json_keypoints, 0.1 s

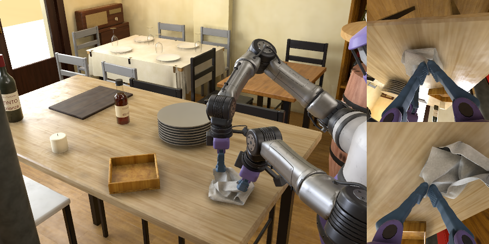R 453 -224 59, 0 0 -100, 26 97 0, 1. L 421 -99 72, 7 -42 -91, 57 76 -31, 1. Camera 738 739 711, -16 -88 -44, -98 19 -3
{"right": {"points": [453.5, -223.5, 178.8, 450.4, -233.9, 58.8, 456.0, -213.2, 58.8]}, "left": {"points": [413.1, -48.6, 181.1, 427.4, -90.7, 69.2, 415.5, -106.7, 75.6]}}

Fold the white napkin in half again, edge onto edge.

{"right": {"points": [453.4, -223.6, 178.8, 450.4, -234.0, 58.8, 456.1, -212.9, 58.8]}, "left": {"points": [412.8, -48.6, 181.4, 427.7, -89.8, 69.1, 414.6, -107.5, 76.2]}}
